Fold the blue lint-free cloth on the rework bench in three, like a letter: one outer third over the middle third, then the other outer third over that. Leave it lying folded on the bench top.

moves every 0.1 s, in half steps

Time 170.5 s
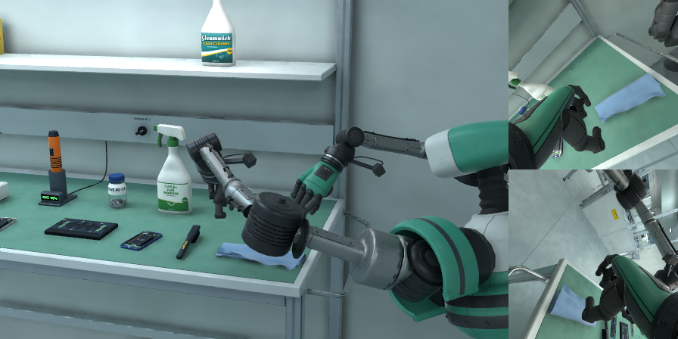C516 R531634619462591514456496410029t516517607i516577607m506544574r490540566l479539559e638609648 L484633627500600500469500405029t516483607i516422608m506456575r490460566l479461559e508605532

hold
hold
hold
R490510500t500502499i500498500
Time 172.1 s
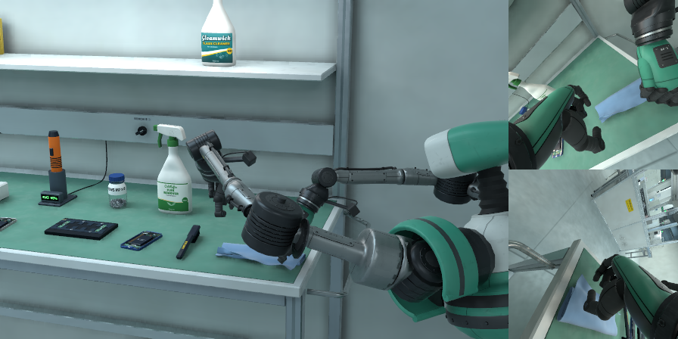C516 R518662621466591523456506410007t517530605i518560606m506544573r490541565l479539559e625618640 L484633627500600500469500405029t516483607i516422608m506456575r490460566l479461559e508605532

Rt500503499i500498499m500500499r500500499l501500500
Rt500499501i499504502m500500501r500499501l500500501
R502506499
R500512497t500499501r500500501
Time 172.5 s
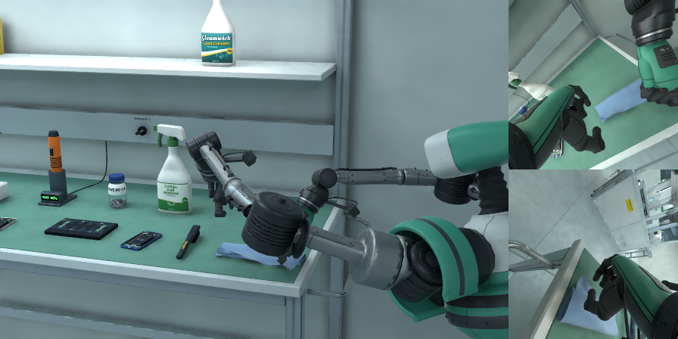C516 R518663621466591523456506410008t517530606i518564608m507543574r490540566l478539560e625618641 L484633627500600500469500405029t516483607i516422608m506456575r490460566l479461559e508605532

R499518498
R499520498
R502518499
R502514499
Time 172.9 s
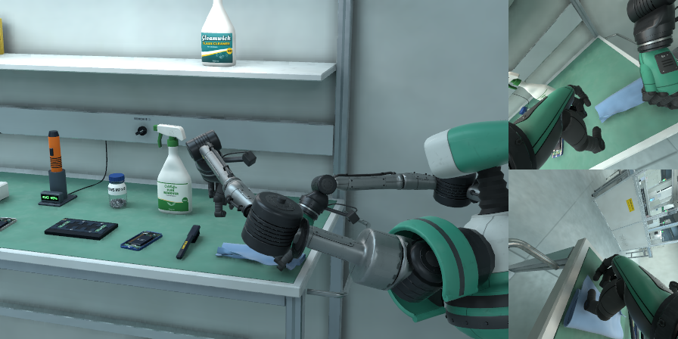C516 R518666621466591523456506410009t517530606i518564608m507543574r490540566l478539560e624620641 L484633627500600500469500405029t516483607i516422608m506456575r490460566l479461559e508605532

R501508502
R500506500
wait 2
Rt500503500i500498500
Rt500505500i500495500
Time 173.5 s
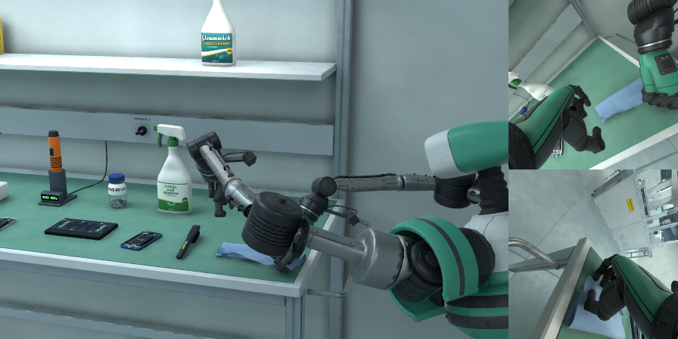C516 R517667621466591523456506410008t517530606i518564607m507543574r490540566l478539560e625621641 L484633627500600500469500405029t516483607i516422608m506456575r490460566l479461559e508605532

hold
R501502502
Ri500495500
Rt500501500i501495500
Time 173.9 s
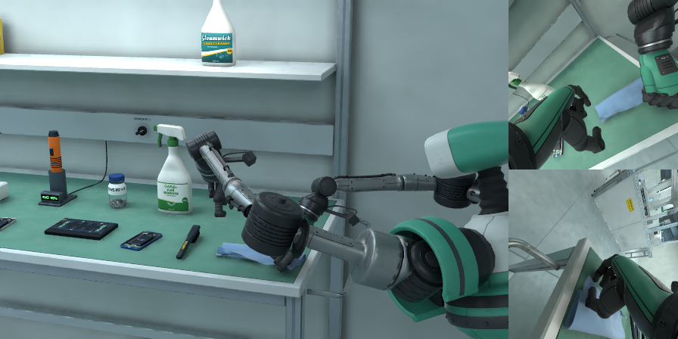C516 R517667620466591522456506410002t517535606i518560608m507543574r490540566l478539560e624621641 L484633627500600500469500405029t516483607i516422608m506456575r490460566l479461559e508605532

Rt500502500
Rt500502500i501495500
Rt500503500i500495500
Ri500495500
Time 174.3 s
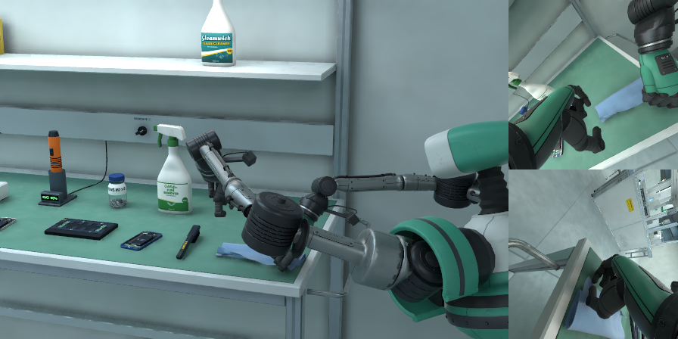C516 R517667620466591522456506410000t517537606i519557608m507543574r490540566l478539560e624621641 L484633627500600500469500405029t516483607i516422608m506456575r490460566l479461559e508605532

Rt500502500i501494499
Rt500503500
Rt500504500i501495499
Rt500504500i501495499
Rt500505499
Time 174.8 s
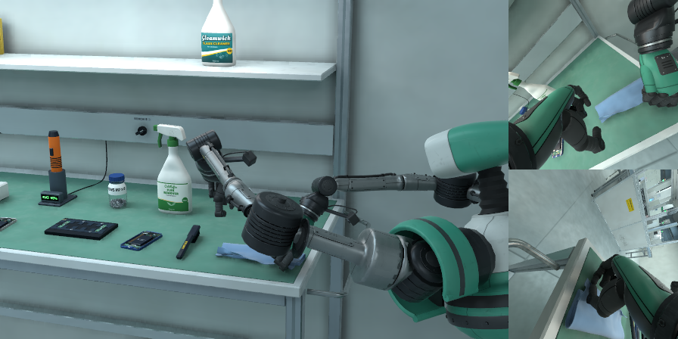C516 R517667620466591523456506410000t517540608i519553609m507543574r490540566l478539560e625621641 L484633627500600500469500405029t516483607i516422608m506456575r490460566l479461559e508605532

Rt500500499i500497498
Rt501505496i501494496m500500499r500500499l501500499
Rt502510493i502490493m500500497r500500497l501500497
Rt502514492i503487492
R502502503m500500497r500500497
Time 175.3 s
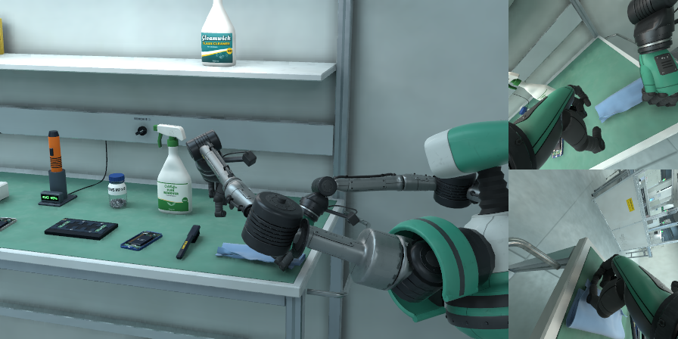C516 R518667621466591523456506410000t518540606i519552607m507544571r490540564l479539557e625621641 L484633627500600500469500405029t516483607i516422608m506456575r490460566l479461559e508605532

R502502503m500500497r500500497l501500497
R501502504m500500497 L500500500
R501502504m500500497r500500497
R501502504m500500497r500500497l500500498
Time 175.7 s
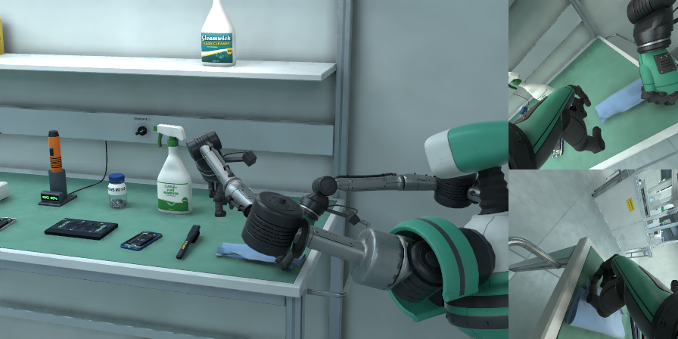C516 R518667621466591523456506410000t518541606i519552608m507544568r490540561l480539555e625621641 L484633627500600500469500405029t516483607i516422608m506456575r490460566l479461559e508605532

R501502504m500500497l500500498
Rm500500497r500501497
Rm500500497l500501498
Rm500501498
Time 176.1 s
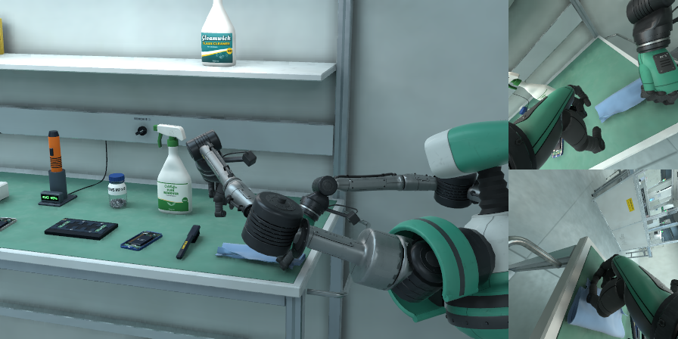C516 R518667622466591523456506410000t518541607i519552608m507544564r491541557l479540552e625621641 L484633627500600500469500405029t516483607i516422608m506456575r490460566l479461559e508605532

Rr499501499
Rm500501499l500501499
Rr499502499
hold
Rl500501500
hold
R501494504
R503484508
